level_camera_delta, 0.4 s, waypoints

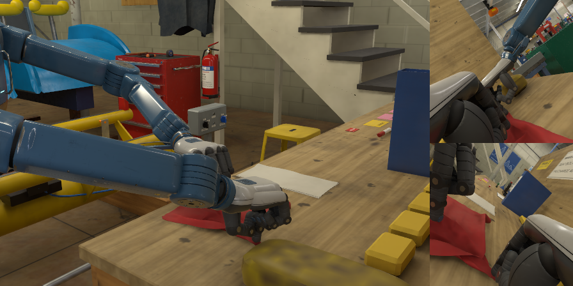R 97 467 886, 26 94 24, 69 -35 63, 0, tips 30 63 114, 26 57 172, 9 62 106, -14 57 94, -32 55 85. L -15 436 998, 30 81 -51, -43 59 69, 0, tips 30 -63 114, 25 -67 176, 9 -62 105, -14 -57 94, -31 -55 85. Camera 1345, 0 28 96, 100 1 0

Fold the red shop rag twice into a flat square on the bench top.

R500502500500500500500t500500500i500499500m500500500r500500500l500500500 L565486534498475496500t501499501i499499500m500500501r500500500l500501500
